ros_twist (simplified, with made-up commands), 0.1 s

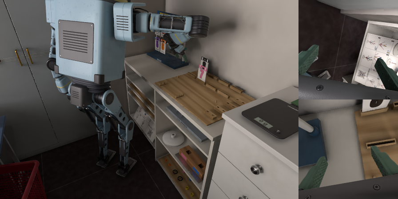R 416 -401 905, 45 -26 -85, -52 -86 -1, 85. L 132 297 441, 55 -22 -80, 66 -48 58, 110. Base. Camera -882 -819 1435, 74 39 -55, 45 -89 -3

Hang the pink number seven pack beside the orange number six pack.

right_twist: {linear: {x: -0.151, y: -0.182, z: -0.001}, angular: {x: -0.10, y: -0.16, z: -0.08}}
right_gripper: {position: 0.085}
left_twist: {linear: {x: 0.000, y: 0.000, z: 0.000}, angular: {x: 0.00, y: 0.00, z: 0.00}}
left_gripper: {position: 0.110}
cmd_vel: {linear: {x: 0.000, y: 0.000}, angular: {z: 0.00}}
